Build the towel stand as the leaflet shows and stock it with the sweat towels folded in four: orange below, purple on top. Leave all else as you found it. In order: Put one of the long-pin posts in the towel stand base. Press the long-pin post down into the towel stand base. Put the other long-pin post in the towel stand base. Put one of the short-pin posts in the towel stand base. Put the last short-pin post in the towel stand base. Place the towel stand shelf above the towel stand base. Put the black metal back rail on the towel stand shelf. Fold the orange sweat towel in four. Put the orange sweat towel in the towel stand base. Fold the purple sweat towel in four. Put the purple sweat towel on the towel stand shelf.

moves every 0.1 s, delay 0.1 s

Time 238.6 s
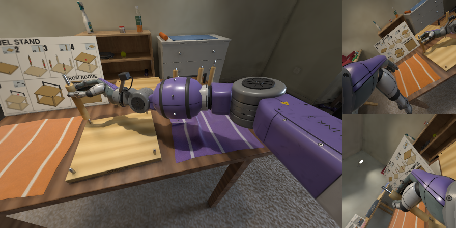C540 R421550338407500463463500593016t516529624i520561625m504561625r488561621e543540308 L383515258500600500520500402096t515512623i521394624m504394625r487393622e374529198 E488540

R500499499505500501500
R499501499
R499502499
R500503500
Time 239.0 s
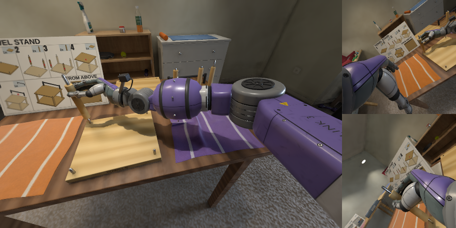C540 R421549337407501463463496593016t516529624i520561625m504561625r488561621e543540308 L383515258499600500520500402096t515512623i521394624m504394625r487393622e374529198 E488540

R500503500t500520494r500499500
R500504500
R500504500
R500505500
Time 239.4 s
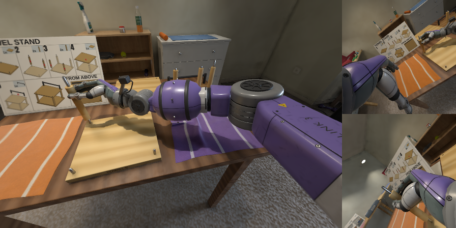C540 R421551337407501463463496593016t516529624i520561625m504561625r488561621e543542308 L383515258499600500520500402096t515512623i521394624m504394625r487393622e374529198 E488540

R500505500
R500506500
R500506500
R500506500
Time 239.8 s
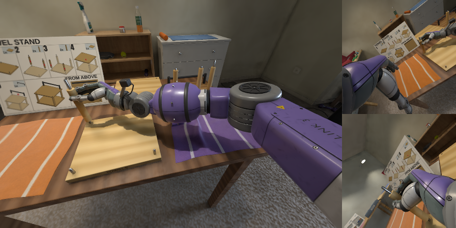C540 R421553337407501463463496593016t516529624i520561625m504561625r488561621e542543308 L383515258499600500520500402096t515512623i521394624m504394625r487393622e374529198 E488540

R500506499
R500505499
R499504500
R500503500
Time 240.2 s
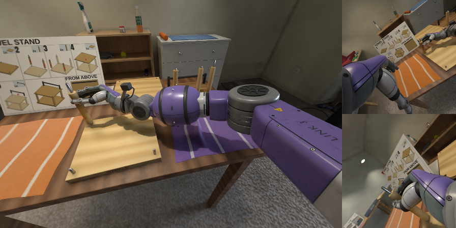C540 R421556337407501463463496593016t516529624i520561625m504561625r488561621e542544308 L383515258499600500520500402096t515512623i521394624m504394625r487393622e374529198 E488540

R500503500
hold
hold
R500502500
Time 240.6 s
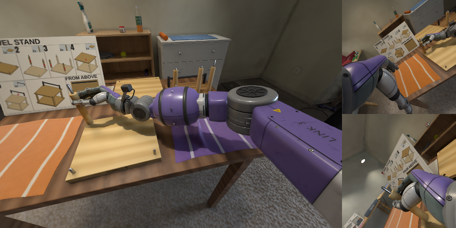C540 R421557337407501463463496593016t516529624i520561625m504561625r488561621e542544308 L383515258499600500520500402096t515512623i521394624m504394625r487393622e374529198 E488540

R500503500
R500505500
R500506500500500500500t499520493m500492496
R500507499
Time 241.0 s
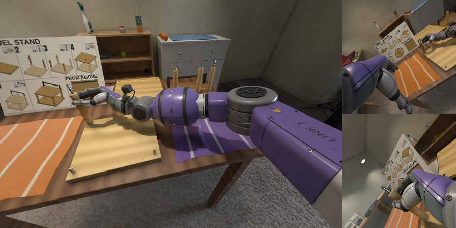C540 R421557338407500463464495593016t517529624i521561625m504561625r488561621e542545308 L383515258499600500520500402096t515512623i521394624m504394625r487393622e374529198 E488540

R500508499
hold
R500508500
hold
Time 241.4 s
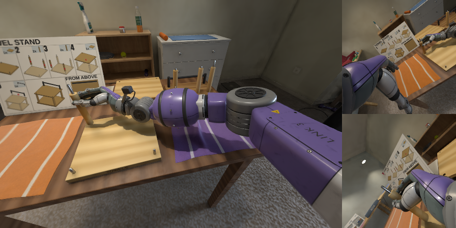C540 R421557337407499464464495593016t517530624i521561625m504561625r488561621e542545308 L383515258499600500520500402096t515512623i521394624m504394625r487393622e374529198 E488540

hold
R500505499t496519493m500491496
R500503499
R500501500
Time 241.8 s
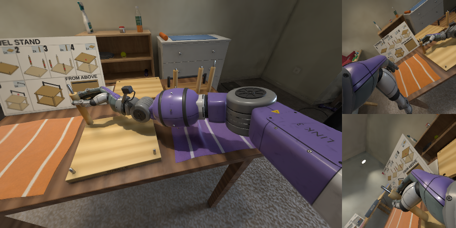C540 R421557337407500464464495593016t517530624i521561625m504561625r488561621e542545308 L383515258499600500520500402096t515512623i521394624m504394625r487393622e374529198 E488540

R500499500
R500498500
R500497500
R500497500
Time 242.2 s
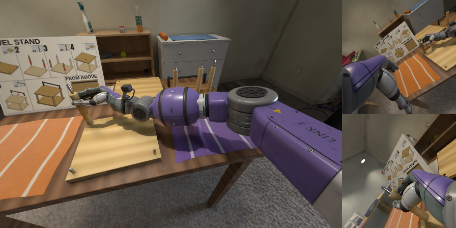C540 R421556337407501463463496593016t515529624i520560625m504560625r488561622e542545308 L383514258500600500520500402096t515512623i521394624m504394625r487393622e374529198 E488540

R500496500
hold
hold
hold
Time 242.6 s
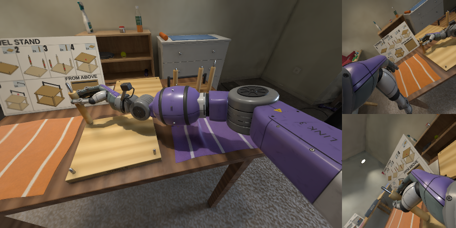C540 R421555337407500463463496593016t515529624i520560625m504560625r488561622e542544308 L383514258499600500520500402096t515512623i521394624m504394625r487393622e374529198 E488540

R500502500t500527490i500484494m501490495r500497499
R500504500t500529489i500483493m501489495
R500505500
R500505501
R500505500
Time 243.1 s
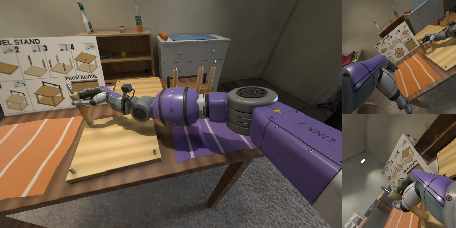C540 R421557337407500463464496593016t516529624i521560625m504560624r488560621e542545308 L383514258499600500520500402096t515512623i521394624m504394625r487393622e374529198 E488540

R500507500
R500509500
R500511500
R500513500
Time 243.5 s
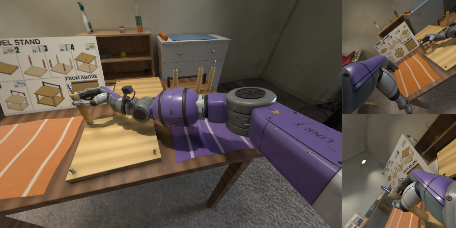C540 R421557338407499464464495593016t517530624i522560625m504560625r488560621e541545308 L383514258499600500520500402096t515512623i521394624m504394625r487393622e374529198 E488540

R500514499
R501515499
R502510501t497523491i499485494m500489495r500495499
R504506503t498513495i499487495m500493497r500498499
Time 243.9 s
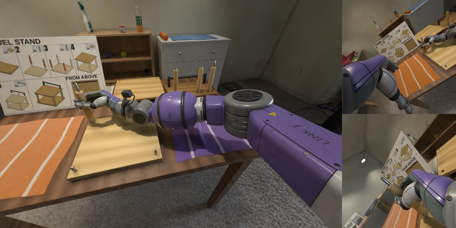C540 R420560337407500463463495593000t516542621i521554623m504553622r488559621e541547307 L383515258500600500520500402096t515512623i521394624m504394625r487393622e374529198 E488540

Ri498486495r500497499
R504506503t498515494m501493497
Rt499516493i499486494
Rt499517493i500485493
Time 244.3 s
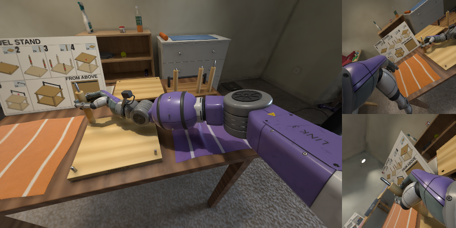C540 R420561337407500463463495593000t515541621i520554623m505551622r488557620e541547307 L383515258500600500520500402096t515512623i521394624m504394625r487393622e374529198 E488540

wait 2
Rt499513495i499489496m500496498
Rt500504499i500496499m500499500r500499500
Rt500499500i501500500m500501500r500501500
Ri500500499r500502500
Rt499499499i500501499m500502499r500502500
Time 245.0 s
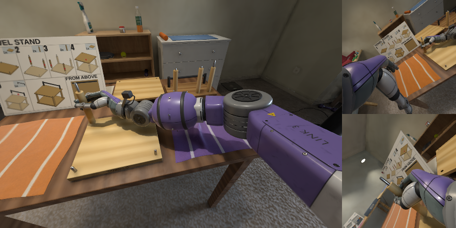C540 R420561337407500463463495593000t516539622i522556624m505552623r488558621e541547307 L383515258500600500520500402096t515512623i521394624m504394625r487393622e374529198 E488540

R503502502t499499499i499501499r500502500
Rt499494500i500505500m500507500r500506500
Rt499484502i500514502m500512501r500509500
Rt500477502i499522501m499519501r500515500
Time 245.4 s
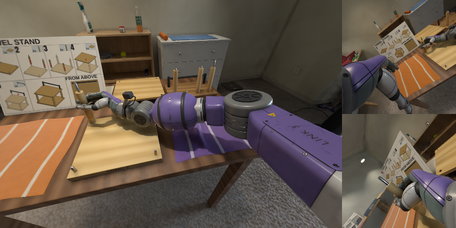C540 R421562337407500463463496593009t515535622i522560624m505558623r488563621e541547307 L383515258500600500520500402096t515512623i521394624m504394625r487393622e374529198 E488540

Rt500478502i499521501m499522501r500517501
Rt500484501i500515500m499520501r500514501
Rm499511501r500511500
hold
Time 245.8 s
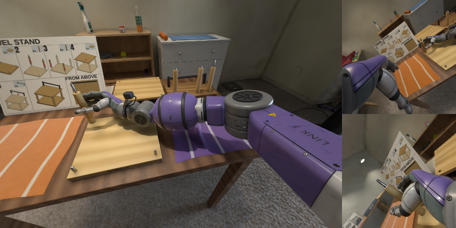C540 R421562337407500463463496593058t515510624i521584625m504584624r487582622e541547307 L383514258499600500520500402096t515512623i521394624m504394625r487393622e374529198 E488540

Rr500503500
hold
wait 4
Lt505497501i500497499m500499500
Lt534476502i501487494m500492499r500497499
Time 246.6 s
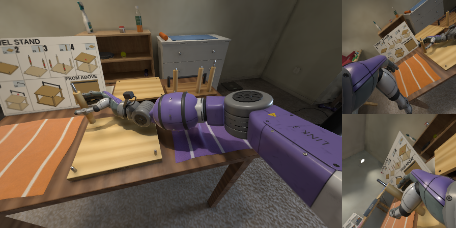C540 R421562337407500463463496593062t515508624i521585625m504585625r487586622e541547307 L383514258499600500520500402096t515512623i521394624m504394625r487393622e374529198 E488540

Lt557446489i503478488m500478495r499488496
Lt552421468i505469477m500465486r497476488
Lt514413454i504475480m500469484r496473484
Lt485435462m500481487r497481487
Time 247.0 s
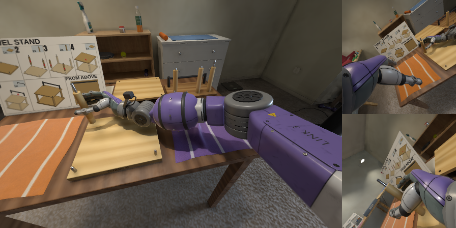C540 R421562337407500463463496593062t515508624i521585625m504585625r487586622e541547307 L383515258499600500520500402076t573462613i524373613m504370620r486380617e374529198 E488540

Lt477466480i501494494m501490491r498490492
Lt485488495i501497496m501493493r499492492
Lt494496498i501497496
L502500506501501500500t496497498
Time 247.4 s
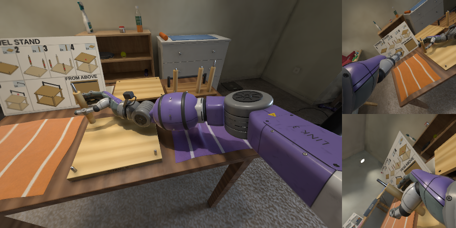C540 R421562337407500463463496593062t515508624i521585625m504585625r487586622e541547307 L383514258500600500520500402029t559398575i526358599m505349604r483359602e374529198 E488540

L506501516502502500500t498499500i500499499
L511502527504504500500t500501500
L516503537506505500500t499500501i500501501
L519505543507506500500t500501500
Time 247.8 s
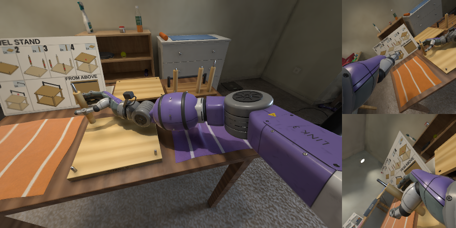C540 R421562337407500463463496593062t515508624i521585625m504585625r487586622e541547307 L385515264500600503517503401030t555396574i527356596m505347602r483355598e374527198 E488540

L519507544508506500500t500499500
L518508542508506500500
L518510541508506500500
L518511541508506499500
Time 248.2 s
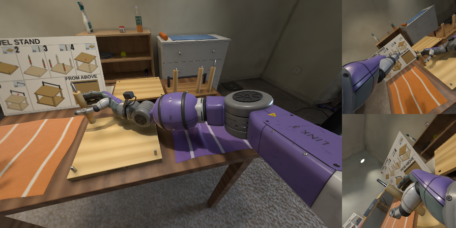C540 R421562337407500463464496593062t515508624i521585625m504585625r487586622e541547307 L393517282500599513508513401029t556396574i527357597m505347602r483355598e374523202 E488540

L516512539508506499500
L515513537509506500500
L516515537509507500500
L516517536508507500500
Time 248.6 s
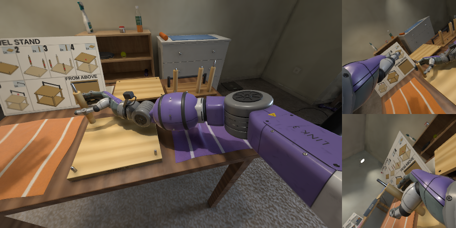C540 R421562337407501463464496593062t515508624i521585625m504585625r487586622e541547307 L400522300502597523499523403029t556396574i527357597m505347602r483355598e374519206 E488540

L515518535508506500500
L515518534508506499500
L516518533508506499500
L517519532508506500500e501498518
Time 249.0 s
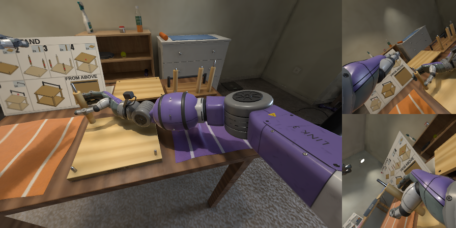C540 R421562337407501464464496593062t515508624i521585625m504585625r487586622e541547307 L408530317506594534489534407029t556396574i527357597m505347602r483355598e374515213 E488540

Re499497501 L518521532508506500500
L517521532508506500500
L517520531508505500500
L518524529505504500500
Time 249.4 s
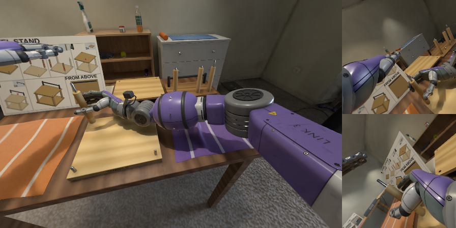C540 R421562337407500464464496593062t515508624i521585625m504585625r487586622e541546307 L416539330509590543481544412029t556396574i527357597m505347602r483355598e376513222 E488540

L518528528
L517528524
L514526519501500499500
L510520514
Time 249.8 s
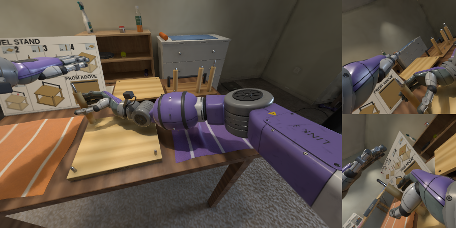C540 R421562337407500464464496593062t515508624i521585625m504585625r487586622e541546307 L423550341510589545479546414029t556396574i527357597m505347602r483355598e378512234 E488540

L506515510
L504508506
L502504502
hold
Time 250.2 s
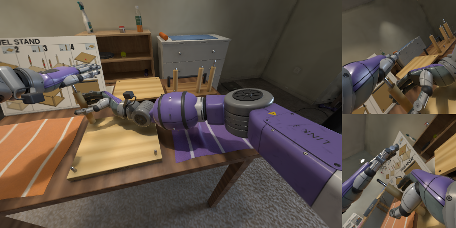C540 R421562337407500464464496593062t515508624i521585625m504585625r487586622e541546307 L426555345511588546479547414029t556396574i527357597m505347602r483355598e379514237 E488540

hold
hold
hold
L500503500
L500505500
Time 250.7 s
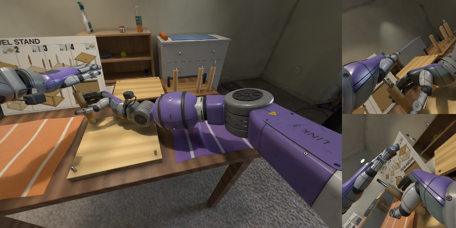C540 R421562337407500463463496593062t515508624i521585625m504585625r487586622e541546307 L426556345511588546479547414029t556396574i527357597m505347602r483355598e379514238 E488540

L499507500
L499506500
L499506500
L500505500
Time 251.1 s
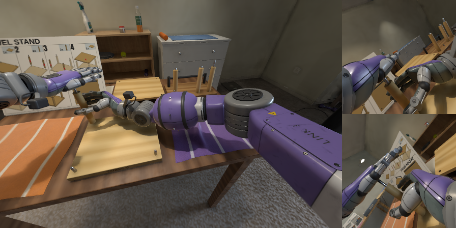C540 R421562337407500463463496593062t515508624i521585625m504585625r487586622e541546307 L425559345511588546479547414029t556396574i527357597m505347602r483355598e379516238 E488540

L500505500
L500504500
L500505500
L500505500
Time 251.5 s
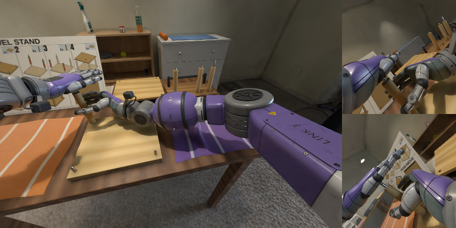C540 R421562337407500463463496593062t515508624i521585625m504585625r487586622e541546307 L425560345511588546479547414029t556396574i527357597m505347602r483355598e379517238 E488540

L500505500
L500505500
hold
L499505500
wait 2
L500507500
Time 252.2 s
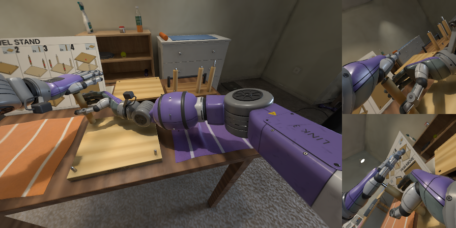C540 R421562337407500463463496593062t515508624i521585625m504585625r487586622e541546308 L425561345510588546479547414029t556396574i527357597m505347602r483355598e379517238 E488540

L500509500
L499511500
L498512501
L498514501
L498516500
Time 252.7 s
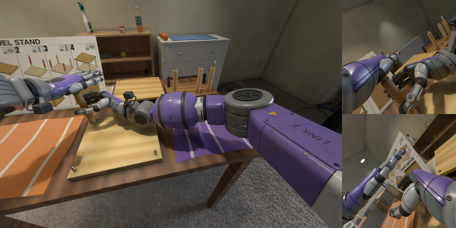C540 R421562337407500463463496593062t515508624i521585625m504585625r487586622e541546308 L426561346510588546479547414029t556396574i527357597m505347602r483355598e379517239 E488540

L498517500
L498519500
hold
hold
hold
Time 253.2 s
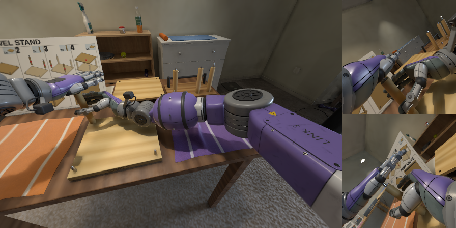C540 R421562337407500463464495593062t515508624i521585625m504585625r487586622e541546308 L426561345510588546478547414029t556396574i527357597m505347602r483355598e379517239 E488540

Rt500503500i500496500m500497500r500497500 L497514501
Rt500505500i500494500m500495500r500495500 L497510501
Rr500495500 L498505501e497510498
Rt500504500i500495500m500495500r500495500 L498500501
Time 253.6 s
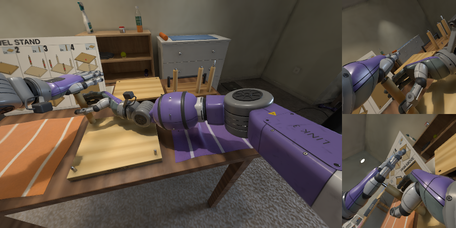C540 R421562337407500463463496593055t515511624i521581625m504582625r487583622e541546308 L426561345510589545479546414029t556396574i527357597m505347602r483355598e379516239 E488540

Rt500504500i500496500m500495500r500495500 L498495500
Rt500504500 L499489500
Rt500502500m500500501 L497483496
Rt501510499i499494500m500498500 L494479492
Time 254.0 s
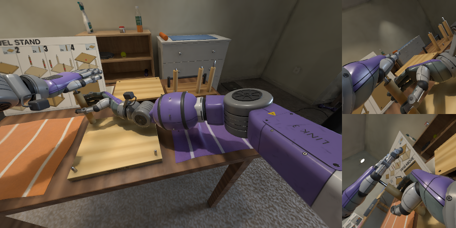C540 R421562337407500463463496593046t515516625i521576625m504577625r487577622e541546307 L425558345511588546479547414029t556396574i527357597m505347602r483355598e379517238 E488540

R501499500t500502500i500499500m500499500 L490478487500501500500
R501498501i500501500 L486478482500502500500
R502496502499500500500 L485480478499503501500
R502496502 L484484476498504501500
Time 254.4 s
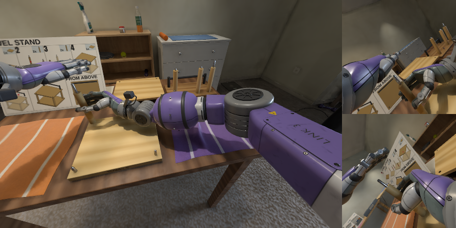C540 R421562338407500463463496593042t515519624i521575625m504576625r487577622e541546307 L420549339511588546478547415029t556396574i527357597m505347602r483355598e377513230 E488540

R502496502498500499500t500499500 L484485475497505501500
R502496501 L484486474498505501500
R502495502498500500500 L482488473498505501500
R502495502 L480490472498505500500
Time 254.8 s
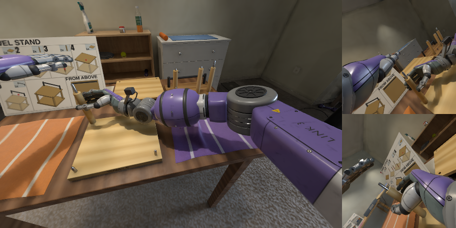C540 R422560338407500463463498593043t515518624i521576625m504576625r487577622e542545308 L414543328513589543471545415029t556396574i527357597m505347602r483355598e375515219 E488540

R501497502499500500500 L479491471498505500500
R501498501 L478492468497505501500
R501498501 L477493466497505501500
L475494465498505501500
